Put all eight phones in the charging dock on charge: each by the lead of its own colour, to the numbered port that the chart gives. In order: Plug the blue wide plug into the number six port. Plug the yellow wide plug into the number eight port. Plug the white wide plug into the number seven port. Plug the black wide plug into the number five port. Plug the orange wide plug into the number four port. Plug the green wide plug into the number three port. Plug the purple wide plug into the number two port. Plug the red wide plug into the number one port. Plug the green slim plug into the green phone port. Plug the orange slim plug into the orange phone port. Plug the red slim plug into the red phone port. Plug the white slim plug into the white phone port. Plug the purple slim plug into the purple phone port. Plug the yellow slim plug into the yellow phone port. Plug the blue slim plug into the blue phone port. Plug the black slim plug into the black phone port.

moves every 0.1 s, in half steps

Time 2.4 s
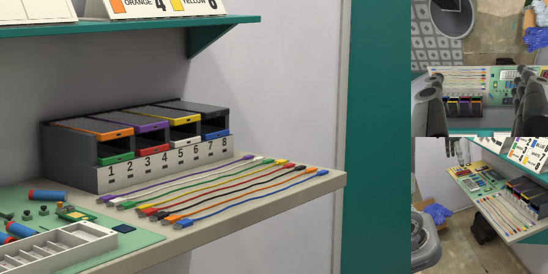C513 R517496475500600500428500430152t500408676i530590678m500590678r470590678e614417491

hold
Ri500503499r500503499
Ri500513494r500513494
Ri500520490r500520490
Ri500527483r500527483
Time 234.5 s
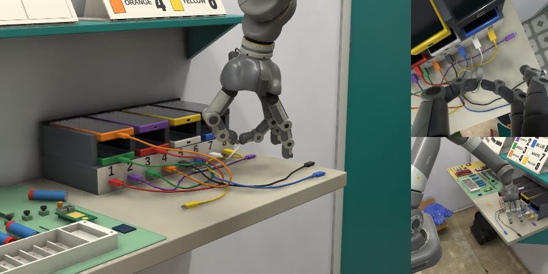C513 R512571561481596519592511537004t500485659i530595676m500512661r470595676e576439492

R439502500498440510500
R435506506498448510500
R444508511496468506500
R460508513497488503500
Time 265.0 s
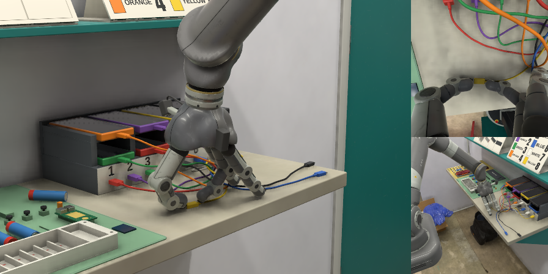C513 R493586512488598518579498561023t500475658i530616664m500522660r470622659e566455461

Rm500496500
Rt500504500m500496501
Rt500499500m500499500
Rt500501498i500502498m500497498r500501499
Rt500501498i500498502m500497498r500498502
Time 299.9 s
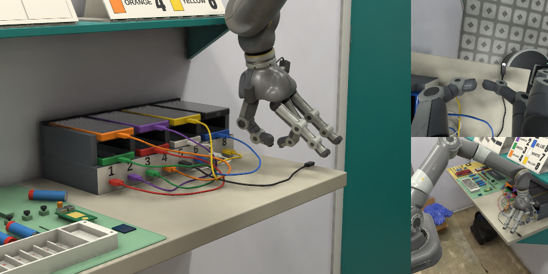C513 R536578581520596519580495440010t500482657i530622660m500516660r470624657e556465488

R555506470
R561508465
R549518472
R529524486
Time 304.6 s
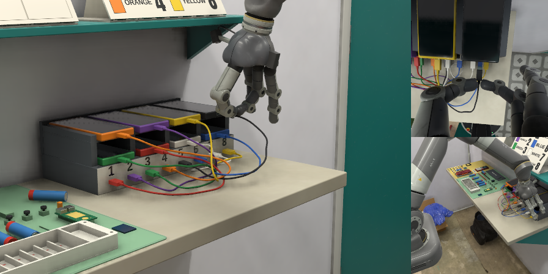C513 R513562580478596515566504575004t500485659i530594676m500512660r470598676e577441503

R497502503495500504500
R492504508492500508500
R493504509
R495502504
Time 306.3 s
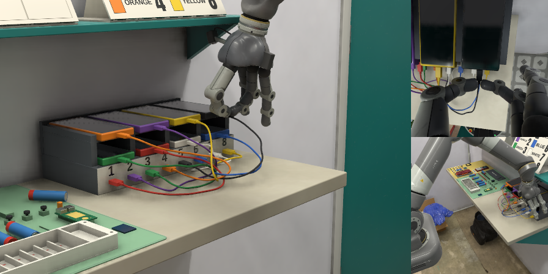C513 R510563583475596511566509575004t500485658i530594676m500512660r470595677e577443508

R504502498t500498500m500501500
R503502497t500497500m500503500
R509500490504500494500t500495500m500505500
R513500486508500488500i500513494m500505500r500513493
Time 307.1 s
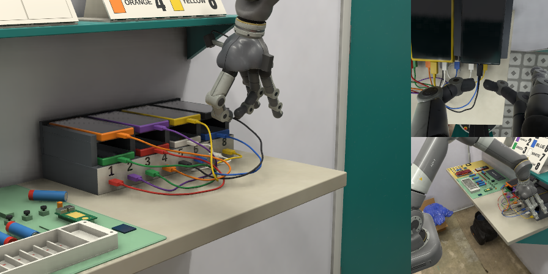C513 R512564581484597518567497574015t500480658i530615665m500518660r470616664e573444501

Rr500508493
Ri500504496r500510491
Rt500505500m500495500r500507493
R502500499t500506499i500503497
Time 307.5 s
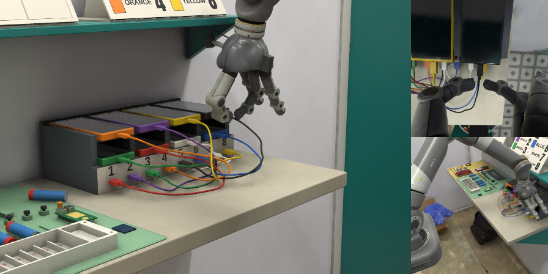C513 R512564581484597519567497574013t500480659i530621661m500517660r470621660e573444500

Rm500494499
Rt500504500m500494500
Rt500503500m500495500
Rt500504500m500495500
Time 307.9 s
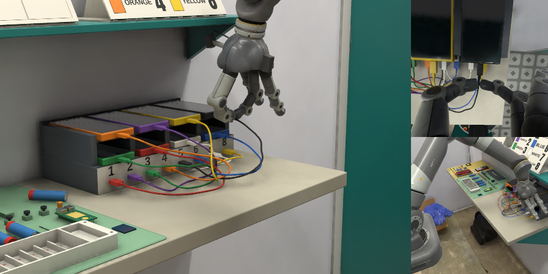C513 R513564581484597519567497574002t500485658i530621660m500510660r470619662e573444500

R500498500t500504500
R497496503t500505500m500495500
R492494508t500505499m500494499
R491496510t500501498m500498498
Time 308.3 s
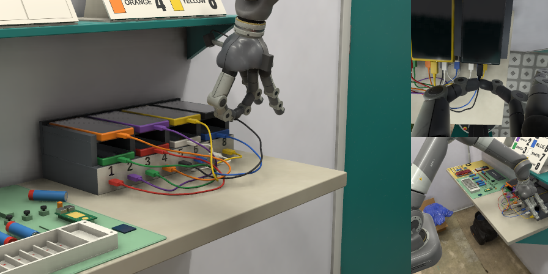C513 R512563581484597518567497574000t500488660i530621660m500508662r470619662e573444500

R490496511t500503497i500502498m500495497r500504497
R486498513i500501499r500502498
R486500513i500500499r500501499
R485500511i500500499r500499501
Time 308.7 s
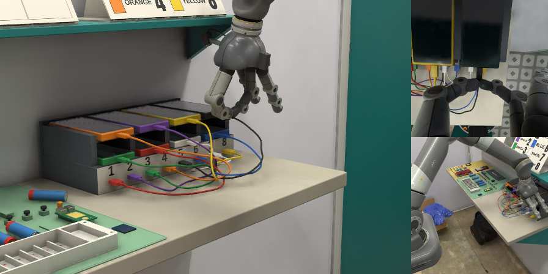C513 R511563582484597518567497574000t500488659i530618663m500508661r470621660e572446501

R488498512r500496503
Ri500503497r500497502
hold
R493498505i500505496r500498501
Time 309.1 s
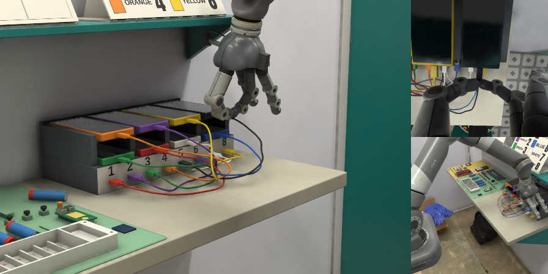C513 R511563582485597518566497575000t500488659i530614666m500508661r470617663e572446502

R500498500
R500498500
hold
R500500500
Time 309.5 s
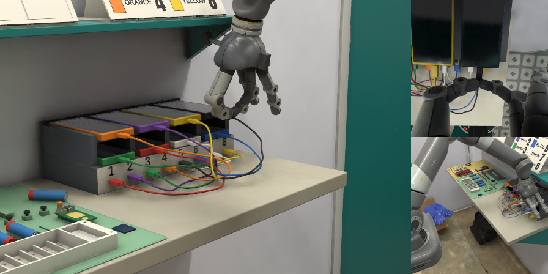C513 R511563582484597519567497574000t500488659i530616664m500508661r470615664e572445501

hold
Rt500503499i500504497m500496498
R502500499t500488511i500505496m500512511r500502499
R503500497t500454523i500505496m500550522r500506495
R503498497t500424516i500505495m500574516r500508493
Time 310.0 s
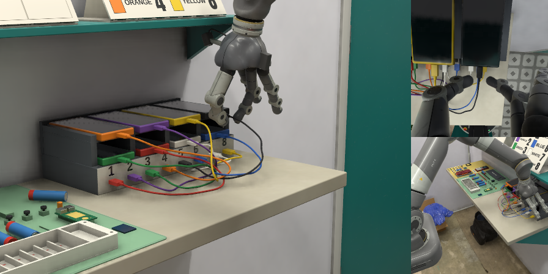C513 R511563582484597519567497574052t500463677i530621660m500539681r470619661e573445501

R508496492t500434505m500560504r500507494
R525494478i500504496m500537495
R544490461500502500500t500483495i500503497m500516496r500502499
R566482450500510500500t500491497i500503497
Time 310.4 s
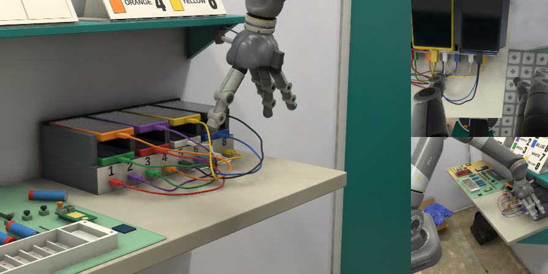C513 R517562577484597519567497574152t500411677i530620661m500588679r470625656e576440497

R583474445499520498500t500493497
R595462453499536498500t500497499i500503497
R600450464499548498500t500501500i500503497
R600446470499554498500i500503497
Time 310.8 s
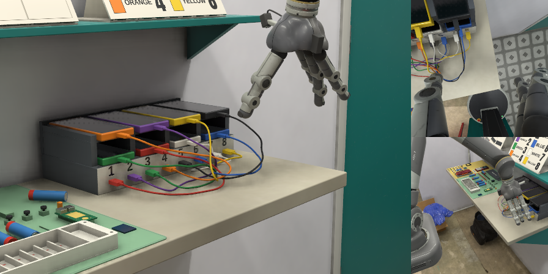C513 R540552566490597523587497550152t500407676i530617663m500590678r470625657e589428484

R596448474499554498500i500503497
R575460481498544496500
R551472487498530496500i500505496e517496462
R526486495498516496500e502504473
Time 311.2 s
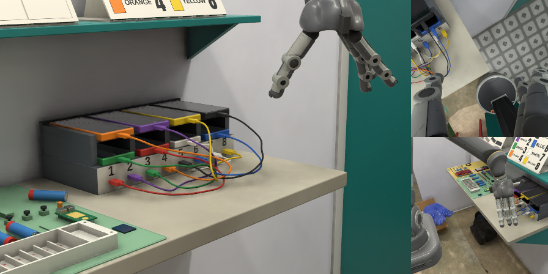C513 R554544562496597524597498524152t500408676i530616664m500590678r470625657e599423475

Ri500506495e493504490
Ri500505496
Ri500504496
hold
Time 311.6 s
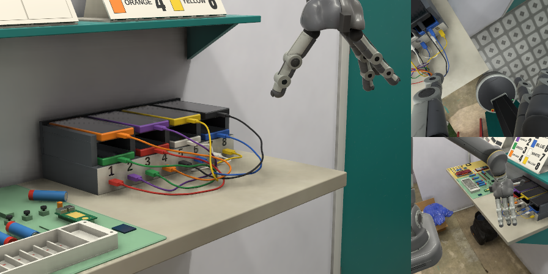C513 R555544562498597524597497522152t500408676i530623659m500590678r470625657e598423473

hold
hold
hold
hold
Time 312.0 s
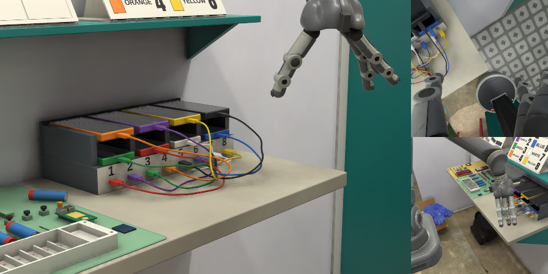C513 R555544562498597524597497522152t500408676i530624657m500590678r470625657e598424473

hold
hold
hold
hold
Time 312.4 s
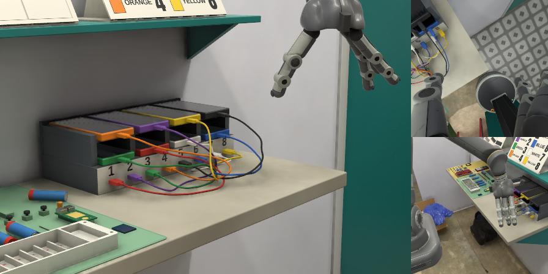C513 R555544562498597524597497522152t500408676i530624657m500590678r470625657e598424473

done
